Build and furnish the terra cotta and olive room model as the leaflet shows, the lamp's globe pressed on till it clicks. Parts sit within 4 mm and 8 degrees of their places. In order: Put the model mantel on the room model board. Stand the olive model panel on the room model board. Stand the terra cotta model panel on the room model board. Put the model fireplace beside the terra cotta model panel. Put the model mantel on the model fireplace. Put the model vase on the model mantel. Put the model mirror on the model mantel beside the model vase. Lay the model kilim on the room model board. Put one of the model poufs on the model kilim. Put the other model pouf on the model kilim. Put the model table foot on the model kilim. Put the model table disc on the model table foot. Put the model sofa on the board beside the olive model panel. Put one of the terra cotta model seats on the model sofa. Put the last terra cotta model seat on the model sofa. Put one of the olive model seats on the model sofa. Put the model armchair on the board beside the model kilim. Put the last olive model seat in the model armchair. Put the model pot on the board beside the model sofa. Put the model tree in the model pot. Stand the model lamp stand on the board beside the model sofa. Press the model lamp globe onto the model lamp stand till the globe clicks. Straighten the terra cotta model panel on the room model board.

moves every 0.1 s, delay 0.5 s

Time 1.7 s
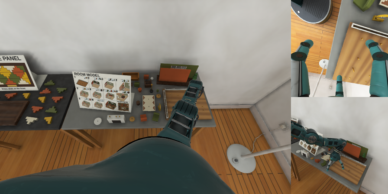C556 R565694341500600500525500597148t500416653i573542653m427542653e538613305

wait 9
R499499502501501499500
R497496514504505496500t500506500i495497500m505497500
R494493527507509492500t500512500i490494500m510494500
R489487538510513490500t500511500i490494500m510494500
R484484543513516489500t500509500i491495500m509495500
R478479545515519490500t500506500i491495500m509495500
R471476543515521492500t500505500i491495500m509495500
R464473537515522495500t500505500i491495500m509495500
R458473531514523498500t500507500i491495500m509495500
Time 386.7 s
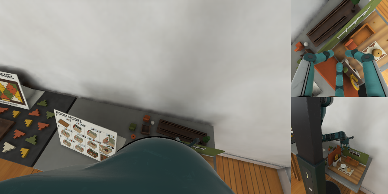C556 R543681287516595528520524405037t500473652i523513653m477513652e475644238

R474502535499469493500
R473507537498469493500
R472511540498469494500
R471516542497470495500
R469520544495471495500
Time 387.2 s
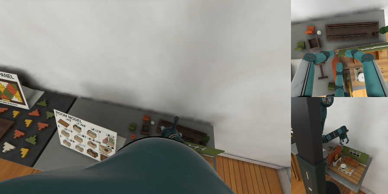C556 R531676305513594532570514430037t500473652i523513653m477513652e489647234

R468523545493472496500
R469527542491475497500
R472530538489479498500
R477530531485484500500
R482530525483488501500
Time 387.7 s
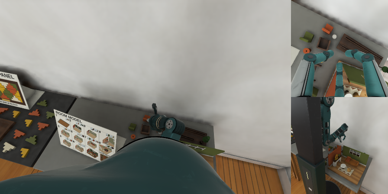C556 R515683326507595531598500478037t500473652i523513653m477513652e503649247

R488529516486493502500
R494529507492497502500
R498528501497499501500
R500526499
R501516499500500500500
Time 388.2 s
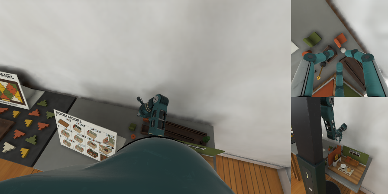C556 R502700344501600508599497514037t500473652i523513653m477513652e508643277

hold
R500500501
hold
R500501500t500502500i498499500m502499500
R500508500i497498499m503499499
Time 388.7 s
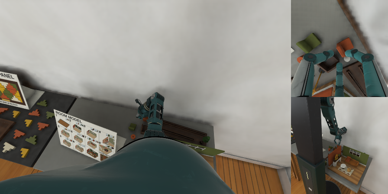C556 R500713346500600500599500517037t500473652i523513653m477513652e508639286

R501515500t500506498i492496497m507496497
R501518500t500501500i499500500m501500500
R501516500t500504499i495497499m504497499
R501509500t500499501i502501501m498501501
R500503500t500502499i497499499m502499499
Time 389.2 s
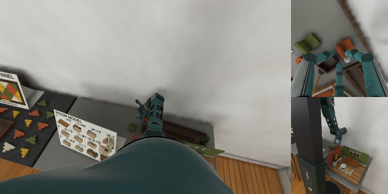C556 R500715346500600500599500517034t500475652i522513652m478513652e509638286

Rt500504499i495497498m505497498
Ri495497498
Rt500504499i495497498m505497498
Rt500506498i491495496m508495497
R501501500t500507496i489493494m510494495
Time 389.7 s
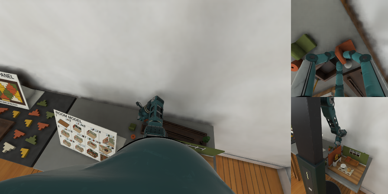C556 R501721346500600500599500517027t500478652i518510651m481511651e509637289

Rt500508497i488493494m510494495
R500499500
R500500500
R500501500i487493494
hold
R500499500
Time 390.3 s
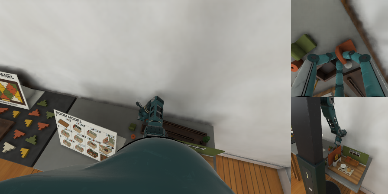C556 R501722346500600500599500517016t500484650i516509650m487507649e509637289

R500491500502500499500
R500483500504498499500
R503480502505492498500
R507481504506485497500
R511485501506479495500
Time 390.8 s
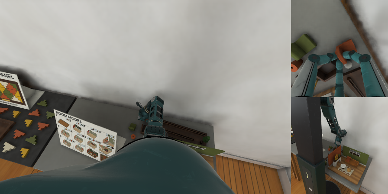C556 R501722346500600500599500517015t500485650i516509651m488507649e509637289

R514489497506475493500
R518493494506472492500
R522495491507471492500
R524496488508471491500
R526495487509471490500
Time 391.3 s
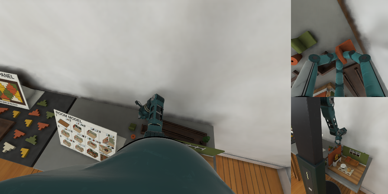C556 R503713347503600510595494532014t500486649i517510651m489507649e508640284

R527492486510472489500
R527489485511472488500
R526484482510472487500
R526477479509472486500
R527470477508473484500
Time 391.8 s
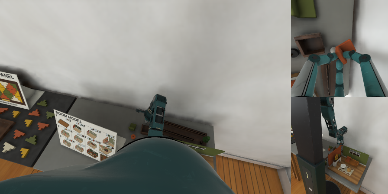C556 R514709343508596527563474573014t500486649i517510651m489506649e508644274

R527464474507474483500
R525458469506477482500
R522455465504480482500
R518456462501483484500
R515461460499487485500
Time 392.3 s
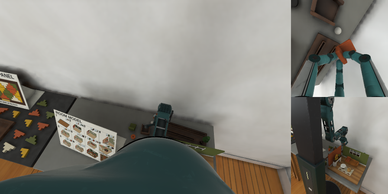C556 R529700333509587549510450586014t500486649i517510651m489506649e506648256

R513468460497491487500
R514474460495494489500
R514487459491495492500
R514501457486495494500
R515517459481495497500
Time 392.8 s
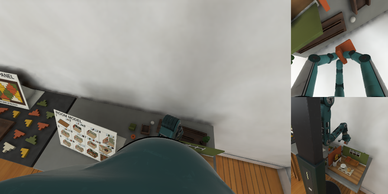C556 R541676315514580559461450577014t500486649i517510651m489506649e499649239

R515530463478495500500
R515540469476494502500
R516544475476493504500
R516543479478492505500
R515539483481492506500
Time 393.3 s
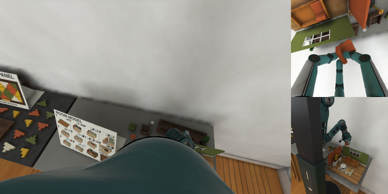C556 R549670291520587546445471578014t500486649i517510651m489506649e493648233

R509524490488495504500
R503509497
R500501500
hold
hold
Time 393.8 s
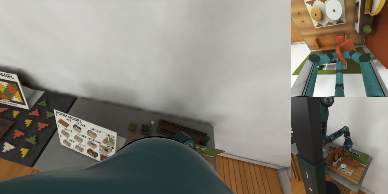C556 R556691274509599508435500576014t500486649i517510651m489506649e495648238

B492500500
B481500500
B474500500
B479500500
hold
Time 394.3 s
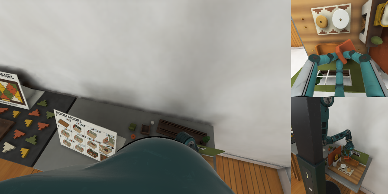C556 R558695273507600501433504574014t500486649i517510651m489506649e496649239

hold
hold
hold
hold
hold
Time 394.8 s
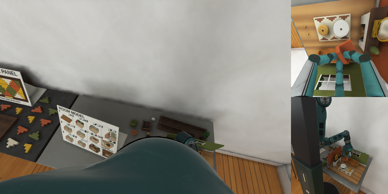C556 R558695274507600502433503574014t500486649i517510651m489506649e497649241

hold
hold
hold
R503499501500493500500
R505497499500485500500
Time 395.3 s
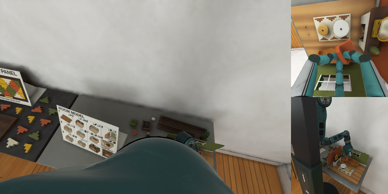C556 R558696272507600501433504574014t500486649i517510651m489506649e496648238

R512495502500479499500
R521494510500475499500
R525493516500472499500
R525494518500471499500
R525496517501471499500
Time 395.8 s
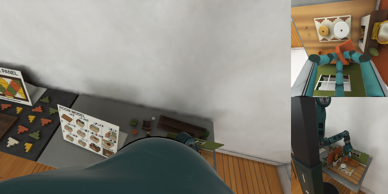C556 R559695272506600502428503569014t500486649i517510651m489506649e494648237

R524496516501471499500
R523497515501473499500
R522499514501476499500
R519506513501478499500
R515514511501482499500
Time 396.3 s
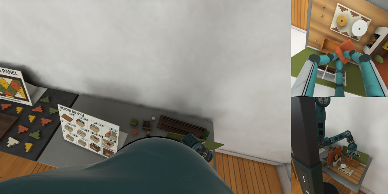C556 R570692279506600505404504526014t500486649i517510651m489506649e499649243

R508521506501489500500
R502523502500495500500
R499514500
R499504499
hold
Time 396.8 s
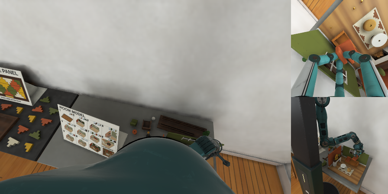C556 R582693288503600509402505480014t500486649i517510651m489506649e507649248

R500500500
hold
R499502499
R498504498
R497505497500501500500
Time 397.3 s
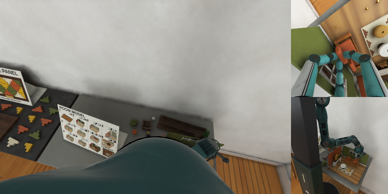C556 R583701288503600509404505473014t500486649i517510651m489506648e507649248

R497505497
R498505497500501500500
R499506498
R500506499
R501506500
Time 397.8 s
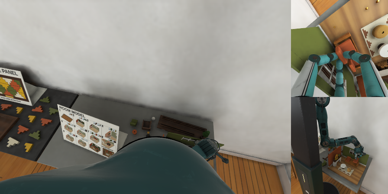C556 R583702288503600509404505473014t500486649i517510651m489506648e506649247

R501505500
R501504500
R503503500
R503503500
R502504501
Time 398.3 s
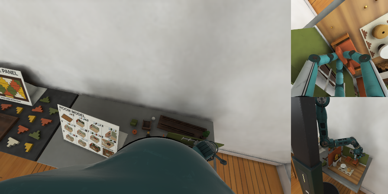C556 R582705287503600509404505474014t500486649i517510651m489506648e505649247

R501504502
R501504502
R501504501
R500504500
R500504500
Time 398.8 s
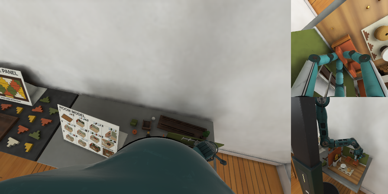C556 R583707287503600509404505474014t500486649i517510651m489506648e506649247

R500504500
R500503499
R500504499
hold
R500502498500500500500
